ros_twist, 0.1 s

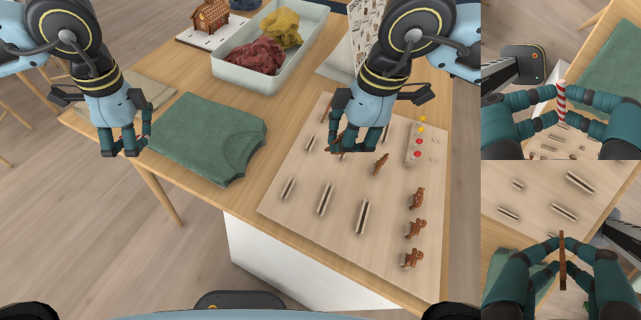R 399 -199 244, 0 -1 -100, -100 0 0, 0, tips 19 -7 131, 19 9 131, -19 9 130, -19 -7 130. L 400 198 242, 0 0 -100, 100 1 0, 6, tips 19 11 109, 19 -11 109, -19 -10 109, -19 12 109. Base. Head 0 55. Camera 125 0 579, 57 0 -82, 0 -100 0

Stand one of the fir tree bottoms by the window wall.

right_twist: {linear: {x: -0.001, y: -0.007, z: -0.001}, angular: {x: 0.00, y: 0.00, z: 0.00}}
right_gripper: {position: 0.000}
right_thumb: {thumb_x: 0.000, thumb_y: 0.000, thumb_z: 0.000}
right_index: {index_x: 0.000, index_y: 0.000, index_z: 0.000}
right_middle: {middle_x: 0.000, middle_y: 0.000, middle_z: 0.000}
right_ring: {ring_x: 0.000, ring_y: 0.000, ring_z: 0.000}
left_twist: {linear: {x: -0.001, y: -0.007, z: 0.002}, angular: {x: 0.00, y: 0.00, z: 0.00}}
left_gripper: {position: 0.000}
left_thumb: {thumb_x: 0.000, thumb_y: 0.000, thumb_z: 0.000}
left_index: {index_x: 0.000, index_y: 0.000, index_z: 0.000}
left_middle: {middle_x: 0.000, middle_y: 0.000, middle_z: 0.000}
left_ring: {ring_x: 0.000, ring_y: 0.000, ring_z: 0.000}
cmd_vel: {linear: {x: 0.005, y: 0.032}, angular: {z: -0.04}}
head: {pan: 0.00, tilt: 0.00}
